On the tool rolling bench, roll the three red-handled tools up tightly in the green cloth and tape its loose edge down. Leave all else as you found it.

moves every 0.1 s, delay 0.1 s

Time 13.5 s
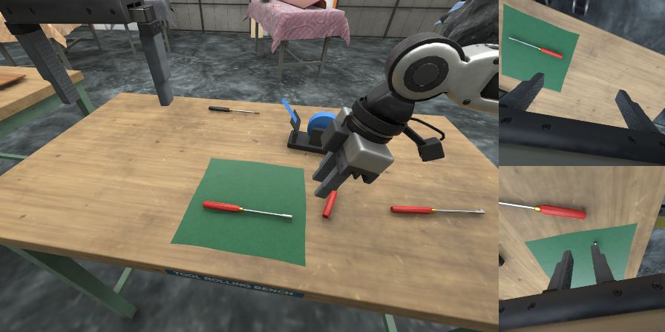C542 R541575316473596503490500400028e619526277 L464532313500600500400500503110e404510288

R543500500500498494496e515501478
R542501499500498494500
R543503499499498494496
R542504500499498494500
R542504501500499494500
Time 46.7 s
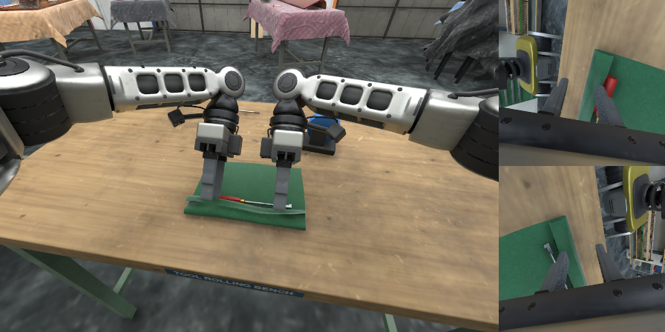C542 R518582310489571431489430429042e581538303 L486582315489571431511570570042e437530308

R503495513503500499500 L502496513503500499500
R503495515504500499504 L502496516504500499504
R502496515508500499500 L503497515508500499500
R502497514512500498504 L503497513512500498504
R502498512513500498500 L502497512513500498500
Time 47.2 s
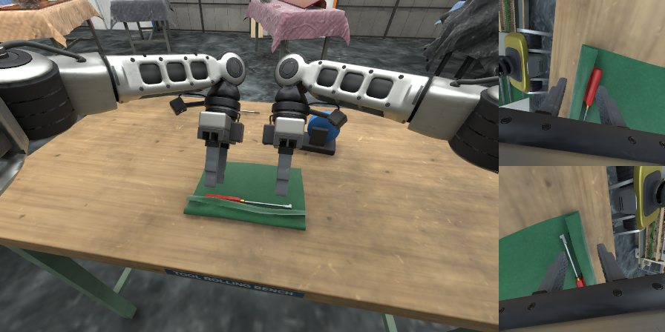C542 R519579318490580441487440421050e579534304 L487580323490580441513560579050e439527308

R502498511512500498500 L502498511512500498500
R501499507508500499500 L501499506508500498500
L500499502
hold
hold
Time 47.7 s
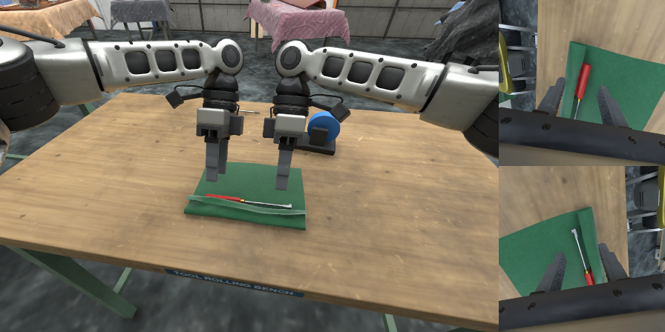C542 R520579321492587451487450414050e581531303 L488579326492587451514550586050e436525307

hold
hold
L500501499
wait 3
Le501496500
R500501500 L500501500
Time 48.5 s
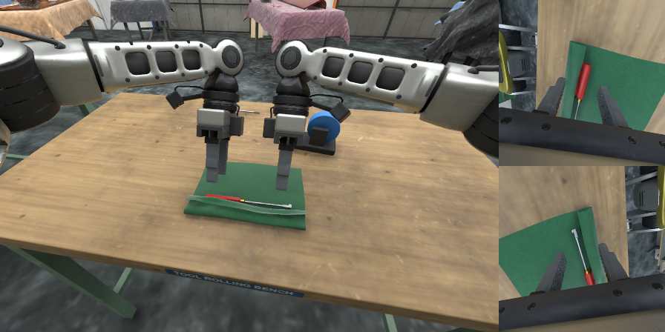C542 R520579321492587451487450414050e581531303 L488579326492587451514550585050e436524307

Re500496500 Le501496500
Re500493500 Le501495501
Re499492500 Le500493501
Re499492500 Le501492501
Re499493500 Le501493501
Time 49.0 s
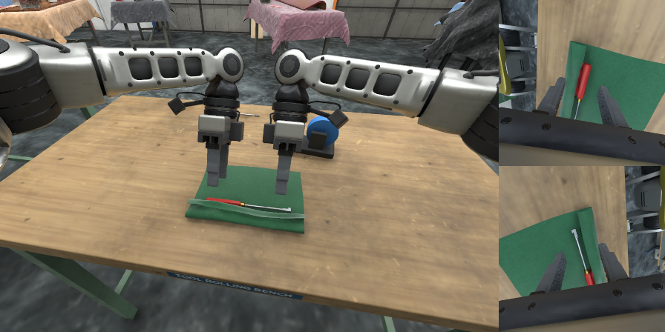C542 R520584321492587451487450414050e581533303 L488584326492587450514550585050e437526308

Re499491500 Le501491501
Re499489500 Le502489501
Re499491500 Le502491501
Re499492500 Le501492501
Re498491500 Le502492501
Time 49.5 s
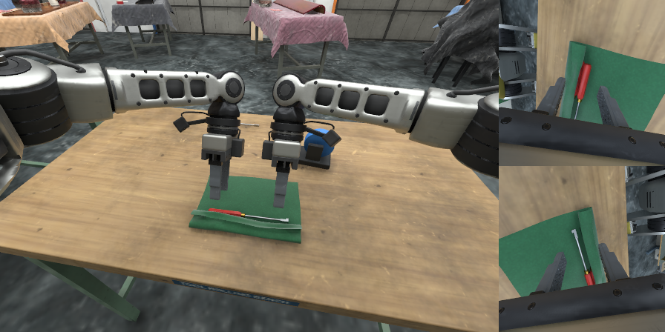C542 R520594321492586451487450415050e580537303 L488594325492586450514550585050e437531308

Re498490500 Le503491500
R500500500e498490500 Le503491500
Re497491500 L500500500e503491500
Re498492500 Le503492500
Re498495500 Le502495500
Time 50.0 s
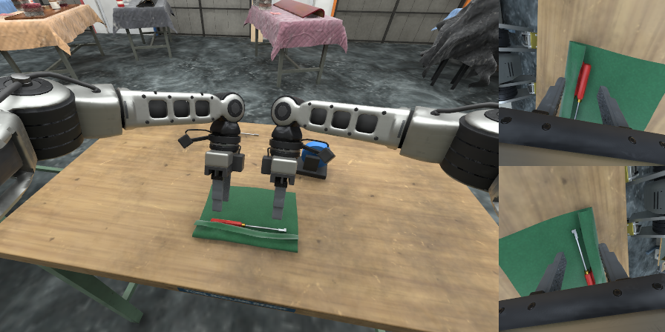C542 R520604321492586450487450415050e579543303 L488604326492587450514550585050e439536308

R500499500 L500499500
hold
hold
R502499496507500498492 L497498497507500499492
R504498492515500497500 L494498494515500498500
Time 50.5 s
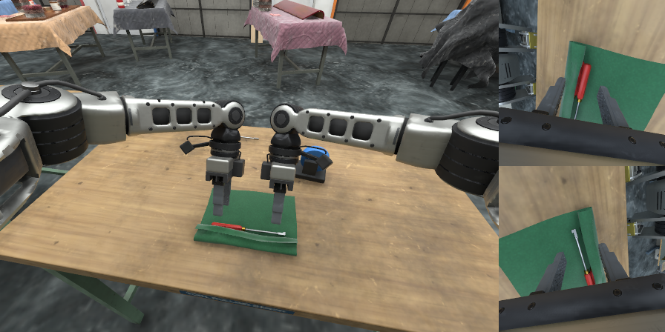C542 R520606321492587452486451414048e581543302 L488606325492587452514549586050e436537308

R504497491517500497492 L493497492517500497500
R504499492517500497500 L493498493517500497492
R504500493517500497492 L493499494517500497500e474484491
R504499492517500497500 L494498494516500497492
R503499492516500497500e508486497 L495498494516500497500
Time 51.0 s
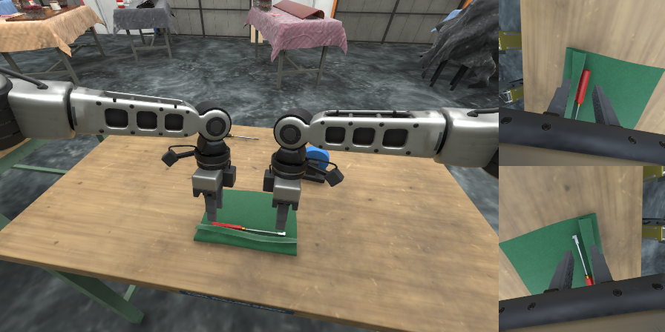C542 R522606316497599483485483403026e591537300 L484605322497598483516517597026e421528303

R503499493516500497500 L494500495517500497500
R503500494516500497500 L494500495517500497500
R504500494516500497500 L494500495516500497500
R505500494516500497503 L495500495515500497500
R504501493516500497500 L495501494515500498503
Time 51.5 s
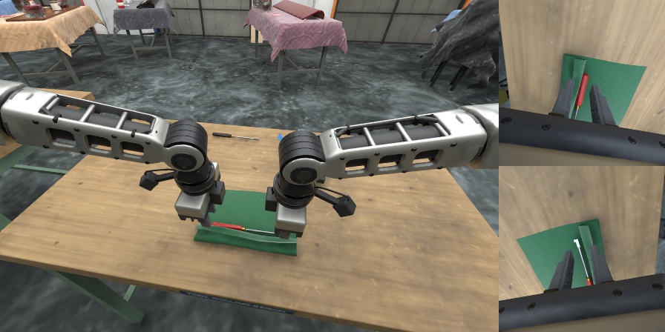C542 R524606312503599515484515402027e592533299 L481605319502599515516485598026e412526298

R504502491515500497495 L495503494515500498500
R504502491515500497500 L494504493515500497496
R503504492515500498500 L494504493515500497500
R502505493514500498500 L495505494515500498500e495511498
R503506494514500497500 L496506495515500498500e498513500
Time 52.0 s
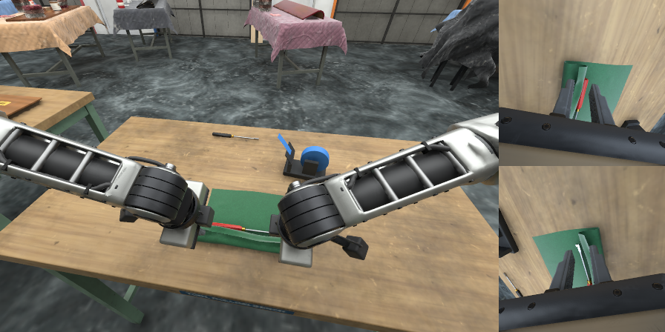C542 R526607308506590543486543411024e588535301 L478607315507590542514457589024e408530296

R503506495515500497500 L496506496515500497500e499516500
R502504497515500497500e479510506 L497504499516500497500e499519500
R502503500514500497500 L498503501515500498500
R501503502509500498500 L499503502509500499500
R500505502 L500504503e496510497
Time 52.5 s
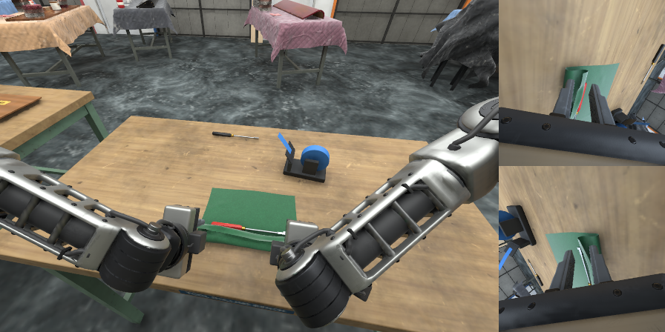C542 R528609306510575565488566426024e579539303 L476609314510575565512434574024e407538296

R500505504 L500505505e495510495
R500505505 L500505506e496508496
L501503504
hold
R500500500
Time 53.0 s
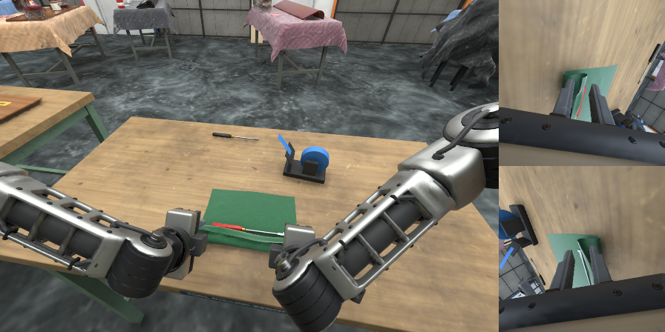C542 R527612308511574566489567427024e579541303 L476612316510574566512433573024e406543294

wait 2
R501501502 L500500502
R501502503 L500501504
R501502504 L500501505
R501503504 L501501505
R501503504 L501501504
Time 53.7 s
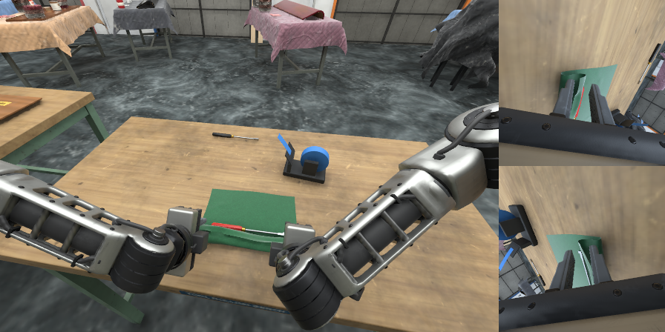C542 R528613310511574566488567427024e580541303 L477612318510574566512433573024e406542294

R501502505 L501502504
R501501506 L501502505
R501501505 L501501505
R501501503 L501501504
hold
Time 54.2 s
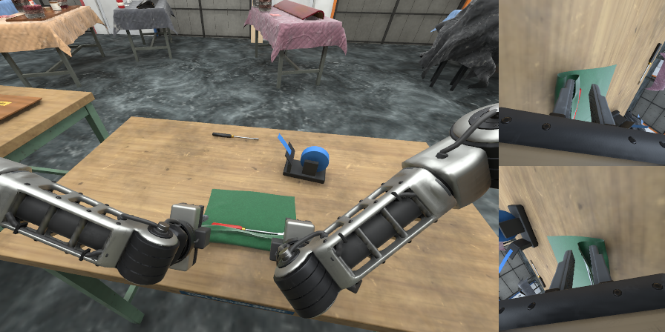C542 R528614312511574566488567427024e581540303 L477613320510574566512433573024e407542295

L500500500
hold
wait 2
R500500499500500500494 L500500500500500500494
R499501498 L500501499
R499502497500500500494 L499503498500500500494
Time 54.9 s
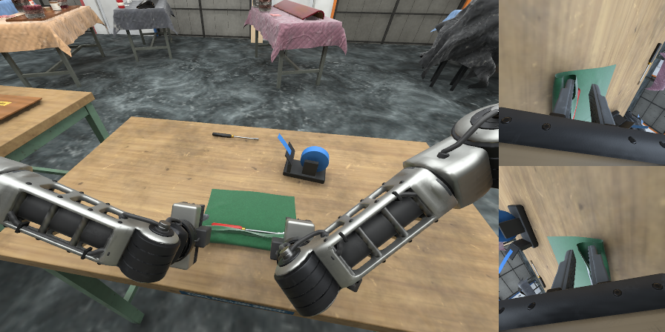C542 R528614312511574566488567427018e581540303 L477613320510574566512433573018e407543295

R499503497 L499503497
R499503496500500500496 L499503496500500500495
R500503497 L499503496
R500503498500500500497 L499503497500500500497
hold
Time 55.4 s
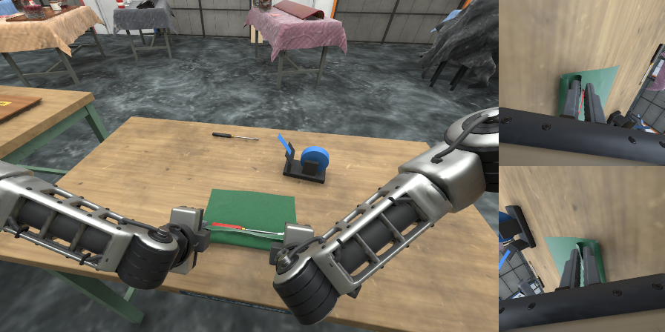C542 R528615310511574566488567427002e580542303 L477615319510574566512433573002e406544294

L500500500500500500497
hold
R500500500500500500497
L501500500500500500504
hold
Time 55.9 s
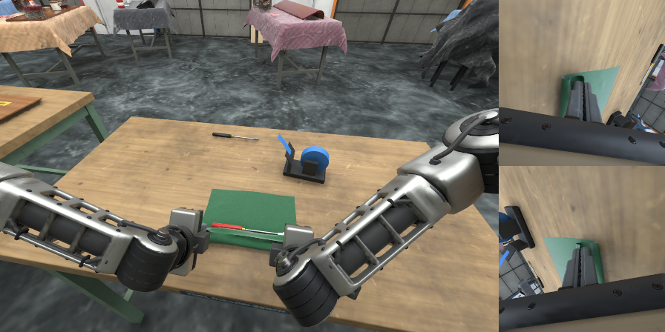C542 R528616310511574566488567427001e580542303 L477615318510574566512433573002e407544294

R500500500500500500504
hold
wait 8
R501497500494500501500 L499497500493500501500
R501494500487500502500 L499495501487500502500
R501493500485500503500 L500493501485500502500
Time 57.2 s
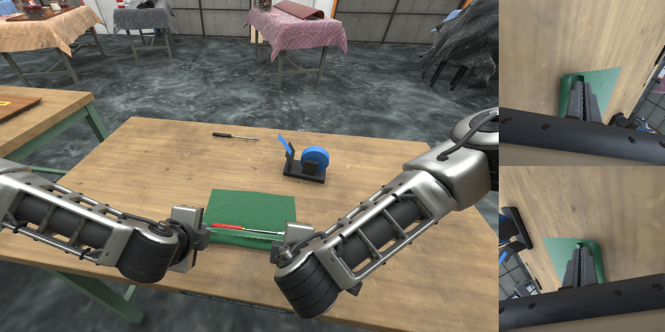C542 R528614310510580559488559421001e584539302 L477614319509580559513441579002e406540294

R501493501485500503500 L501493501485500503500e503478504
R501494502485500503500 L500493502485500503500e504479504
R501494502485500503500e509491496 L500494502485500503500e503482502
R501495503485500503500e513489494 L500495502484500502500e504485502
R501496503484500503500 L500495502484500503500
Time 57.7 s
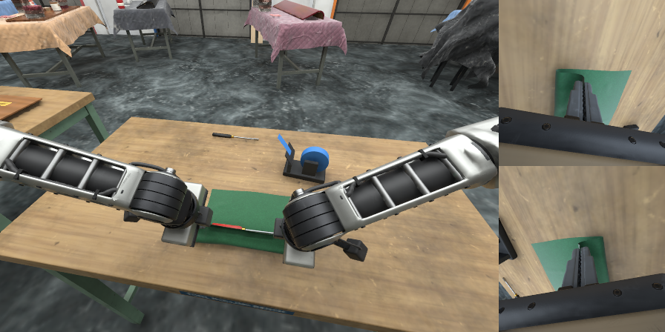C542 R529611311506594533485534407001e592532299 L477610319505594533515467593002e408530296

R500495503484500503500 L500495503484500503500
R500496503483500503500 L500496503483500503500
R500496505483500503500 L500497504483499503500
R500497505484500503500 L501498504484500503500
R501500504485500503500 L501501503484500503500
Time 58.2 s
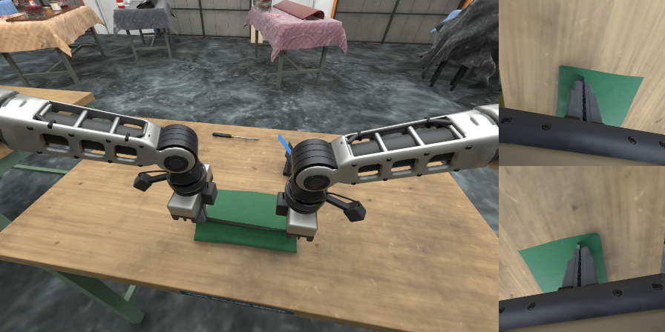C542 R529609313500600502484502401001e596531297 L477608322500600502516498599002e413528299

R501503504485500503500 L501502504485500503500
R501504505485500503500 L501504505486500502500
R502505504485500502500 L501506505486500502500
R501505504486500502500 L500506505485500503500
R501506504486500503500 L500506504485500503500
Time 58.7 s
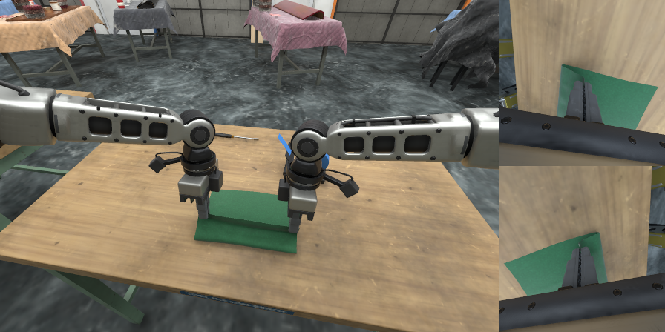C542 R529611316496596474485473405001e593537299 L477611324496596473515527595002e422533304

R501507503486500503500 L500507503486500503500
R500507503486500502500 L501507503487500503500e523511507
R500508503487500502500 L501508502487500502500e523511506
R500508502488500502500e485511505 L500508501488500502500
R500505501493500501500 L500505501493500502500
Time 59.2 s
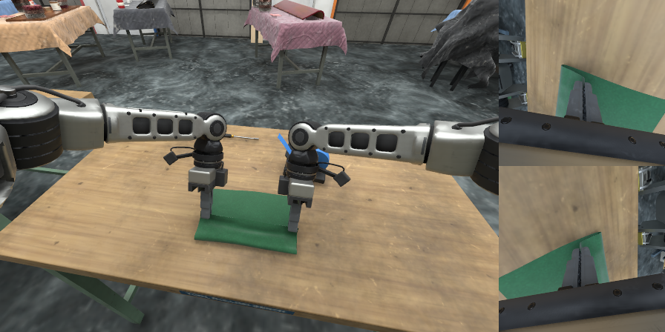C542 R529614317491586449486449415001e586544301 L478614325492586449514551585002e433539307

hold
L500500500500500500500
R500500500500500500500
hold
hold
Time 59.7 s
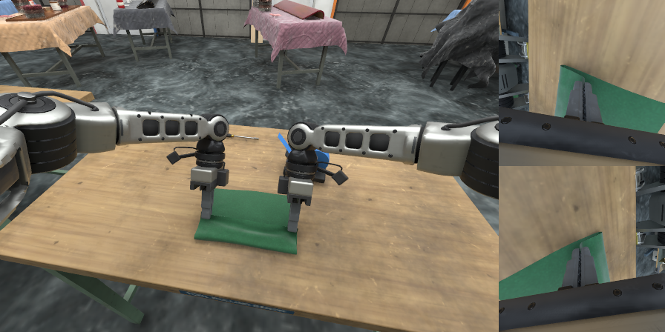C542 R529615318491585448487447416001e585544301 L478614325491585448514553584002e435540307

hold
R500504501498500500500 L500503501498500500500
R501507501496500500515 L500506501497500501514
R500504499497500500512 L500504498498500501512
R499499496 L500499496499500500500
R499499496 L499498497
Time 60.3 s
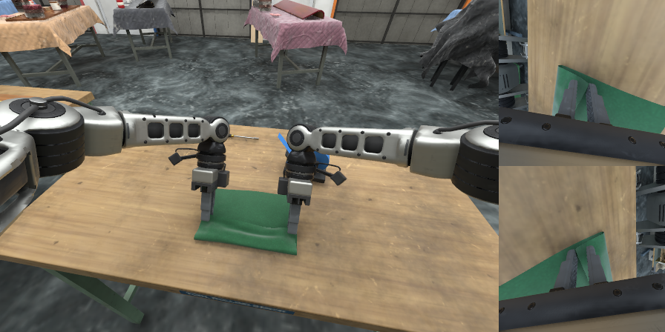C542 R529616317491583445487444418013e584546301 L478616325491583445513556582014e436542307

hold
R500500500
hold
hold
R501494504502500500500 L501494505502500500500
R502489508504500500506 L502489509504500499506
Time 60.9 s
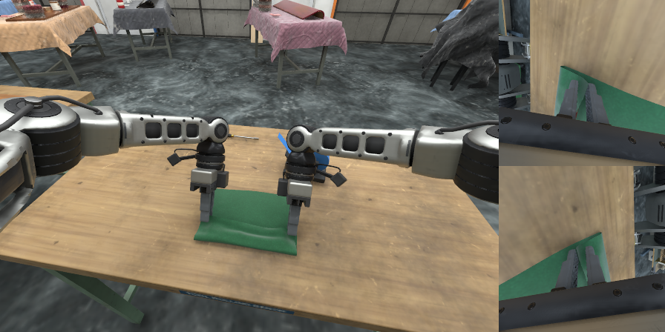C542 R529616317491583445487444418013e585545301 L478615325491583445513556582014e436541307

R501488508505500499500 L501488508504500499500
R500490505506500499506 L501490506505500499515
R499492504510500498500 L501494503509500499500
R499493503514500497506 L502497501512500498510
R497494500516500497500e510482497 L503498499513500498500
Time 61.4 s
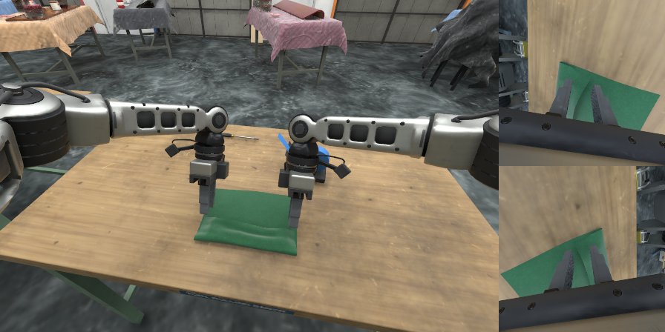C542 R529610320493590458486457411032e588539300 L478610328493590456514544589040e430536307

R496494498517500497500e510480497 L505498497513500498510
R496494495517500497500 L507498494513500497500e486489496
R495495493516500497500e507486497 L507499491513500497510e486488495
R493494491517500497500 L509498489513500498500
R493497487517500497500 L509500486513500498500
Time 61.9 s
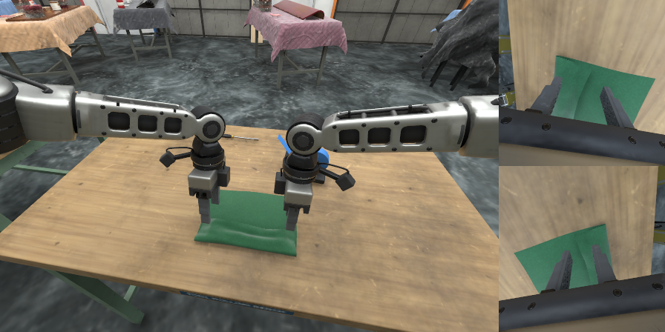C542 R527608318499599489484489402032e592531299 L482610325497598481516520597060e423530304

R491496486517500497500 L509499484513500497500
R490496485515500498500 L509500483512500498500
R494498490509500499500 L506501489507500499500
L503500497502500499500
hold
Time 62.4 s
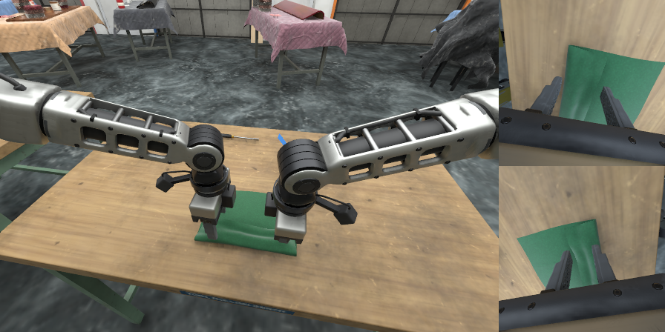C542 R523606311502599514484514402032e590527300 L486610318500600500516500599060e421527303

L499500500500500500500
hold
L500500500
hold
hold
L500505499500500500497
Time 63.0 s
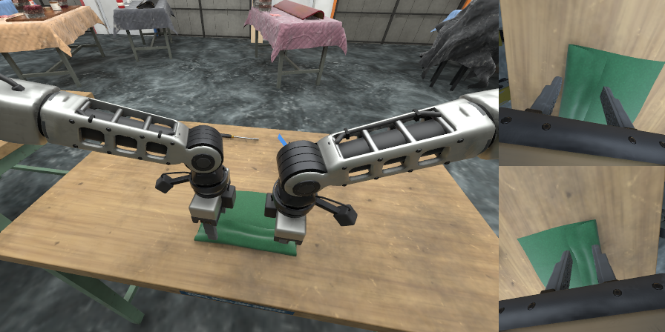C542 R523606311502599514484514402032e590527300 L486610318500600500516500599060e421527303

L500509497
L500510497
L500509497
L500508498e503501501
L500507499
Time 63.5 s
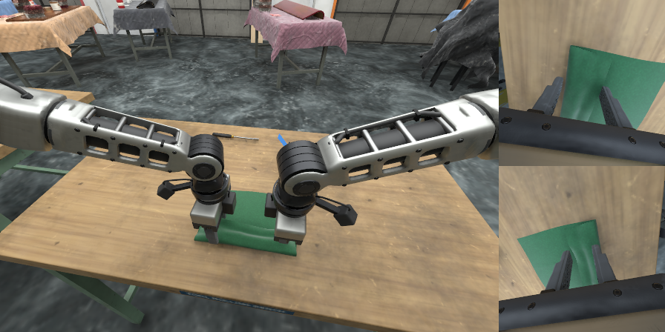C542 R523606311502599514484514402032e590527300 L486614317500600500516500599057e422529304

R500499500 L500506500
L500507500
L500506500
L500504500
L500503500
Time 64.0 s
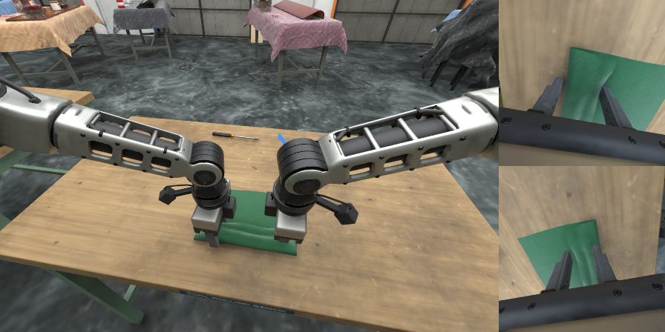C542 R523605311502599514484514402032e590527300 L486617317500600500516500599057e422530304

L500503500
hold
hold
hold
L500500500500500500495
hold
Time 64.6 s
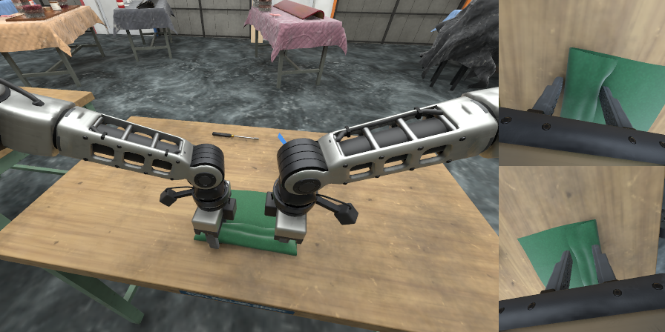C542 R523605311502599514484514402032e590527300 L486618317500600500516500599057e423531304

hold
hold
L500500501500500500494
L501500501
L501500500500500500496
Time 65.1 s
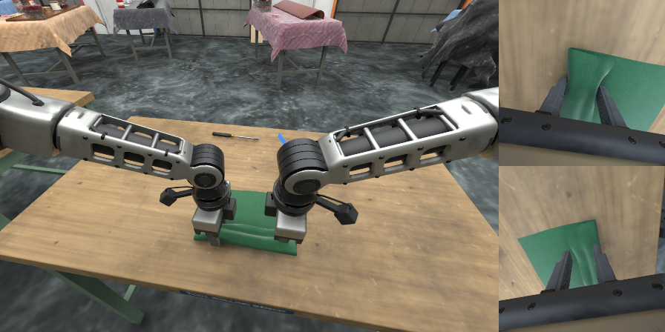C542 R523605311502599514484514402032e590527300 L486618317500600500516500599046e423531304

hold
hold
hold
hold
hold
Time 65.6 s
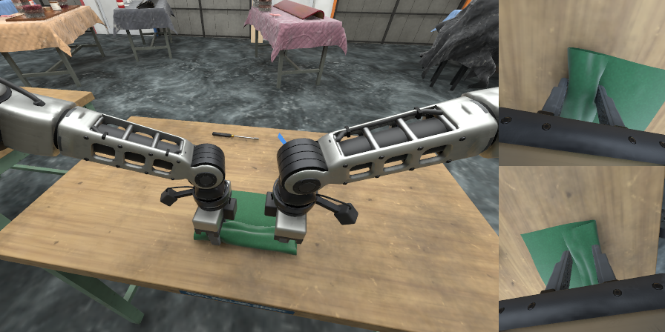C542 R523605311502599514484514402032e590527300 L486618317500600500516500599042e423531304

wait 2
L500500499500500500495
L500500498
L499500498500500500497
hold
L499500499
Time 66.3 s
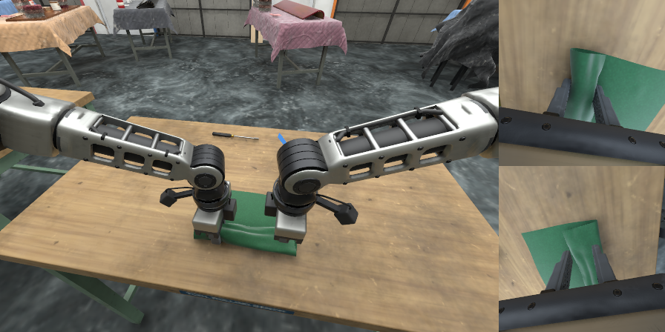C542 R523605311502599514484514402032e590527300 L486618316500600500516500599034e422531304

L500500499500500500494
hold
L500500499500500500497
hold
hold
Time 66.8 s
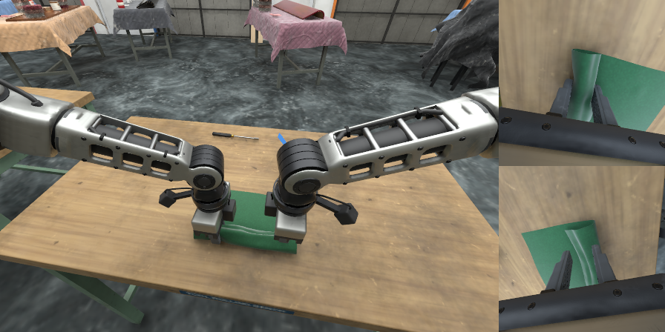C542 R523605311502599514484514402032e590527300 L486618316500600500516500599029e422531304

hold
hold
hold
R497495493505499503514 L500500500500500500493
R495490486510498505500
R494487485512497506500e506491497 L501499500500500500493
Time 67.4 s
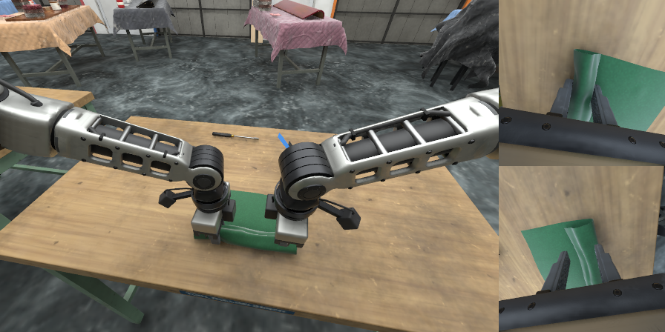C542 R522603308498598521485521403046e592526299 L486618316500600500516500599029e422531304

R494488487512497507500e505492497
R494491489512498507500e505499498 L500499500498500500500
R494494490512498507500e503504499 L500497499496500501500
R495497491511497505500 L500494498493500501500
R495499492511497502500 L500493497490500501500
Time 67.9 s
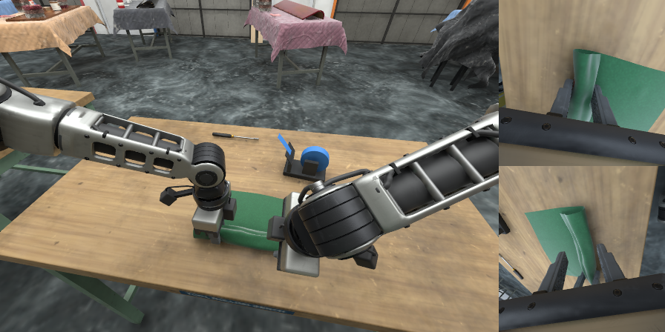C542 R519599302484589542486540410046e593525298 L486617315499600494516506599029e423531304

R493501494511498501500 L499494497489500502500
R492502495511498502500 L500495497488500502500
R491502496511497502500 L499495497487500502500
R490503497511497502500 L499495497486500502500
R489503498511498502500 L499496496485500503500
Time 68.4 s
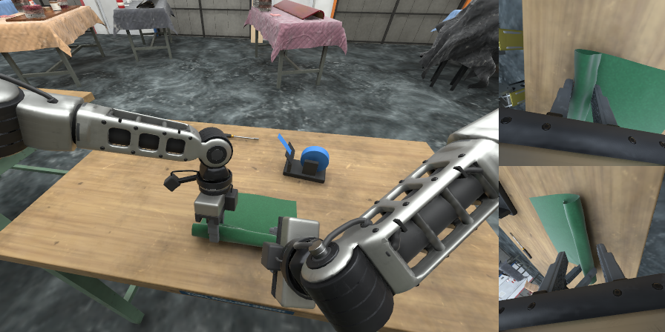C542 R515600300479578559488558420046e584532302 L486614314495595470515530594028e426534305

R490503498511498502500 L499496495483500503500
R490503498512497502500 L500495495482500503500
R490503499512497501500 L500496495482500503500e518510504
R490504501510498501500 L499497495483500503500
R490504501508499500500 L499496496484500503500
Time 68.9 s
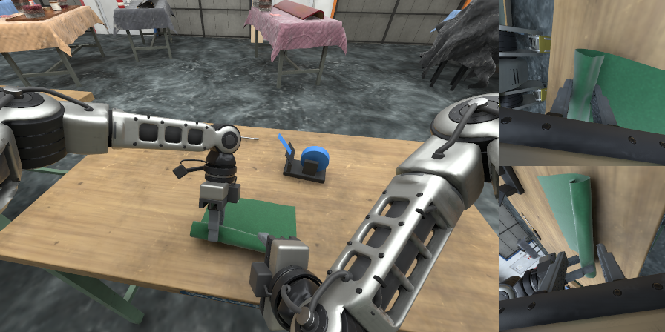C542 R509602299473563573489574433046e572540305 L485612311491580440512560579029e435540307

R489504502508499499500 L499496496484500503500
R488504502508498500500e478507501 L499497496485500502500
R488504503508498500500 L499498496487500502500
R487504503508499500500 L499498496487500503500
R486504503508499499500 L500498496487501503500
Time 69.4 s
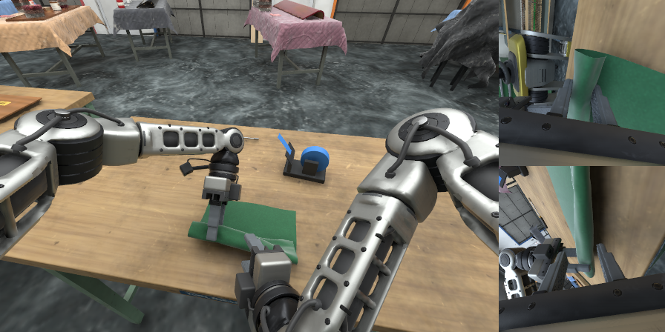C542 R502604300471551581491583445046e561546305 L485610309488559421509580559029e443548308

R487504503507499499500 L500498497488501502500
R492502502504499500500 L499499498493500501500
hold
hold
hold
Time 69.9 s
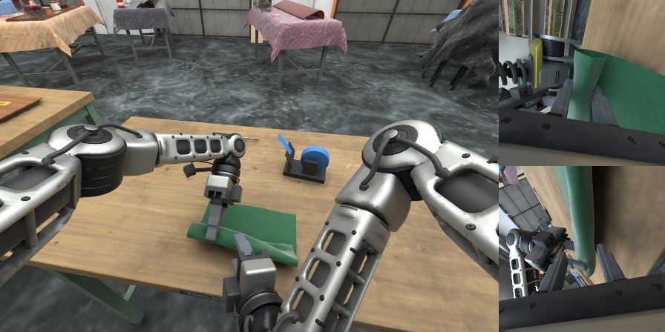C542 R499605301471545584492587451046e556548304 L485610308486550414508587549029e448551307

hold
hold
hold
hold
hold
hold
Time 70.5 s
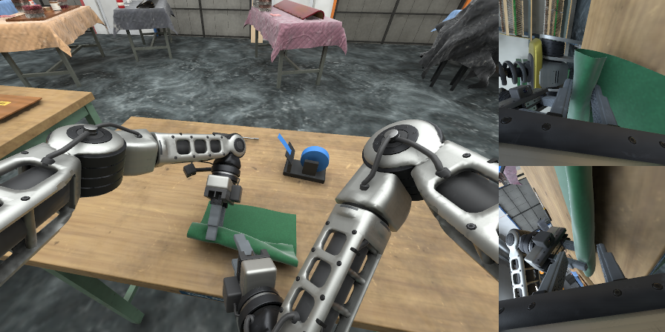C542 R499605301471545584492587451046e556548304 L485610308486550414508587549029e448551307

hold
hold
hold
hold
hold
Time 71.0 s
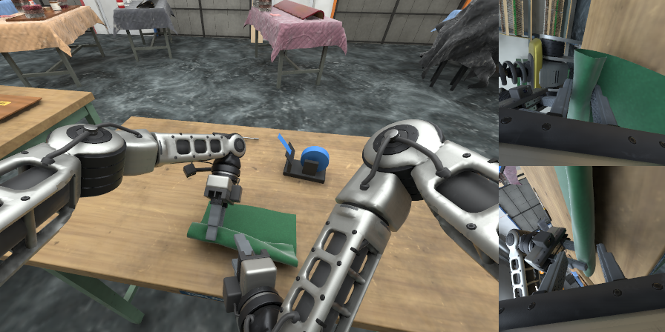C542 R499605301471545584492587451046e556548304 L485610308486550415508587549029e448551307

hold
hold
hold
hold
hold
hold
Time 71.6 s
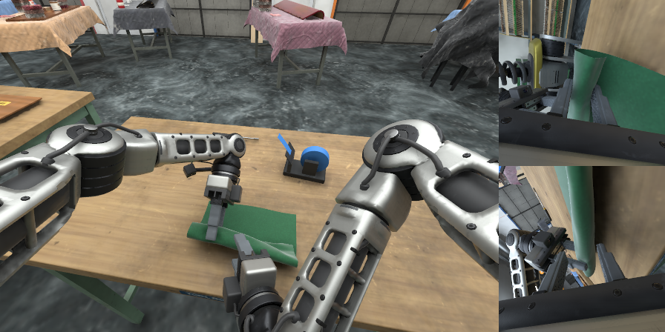C542 R499605301471545584492587451046e556548304 L485610308486550414508587549029e448551307

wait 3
R499503505
R498506510
R497506512
R497505511
R497504510
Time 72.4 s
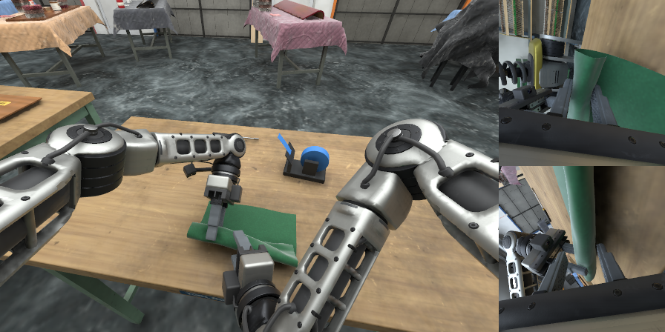C542 R497607305471545584492587451046e558547304 L485610308486550414508587549029e448551307

R498504509e500496501
R498504507
R498503506
R499502506
R499502505
